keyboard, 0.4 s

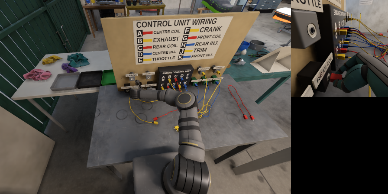R 43 643 630, 0 68 73, 100 0 1, 1, tips 7 31 103, 13 51 106, 6 38 53. Base. Head -8 49. Camera 707, 0 75 66, 100 0 0

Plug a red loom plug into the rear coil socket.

> a4 r2 w4 x1 thumb -1 -1 1
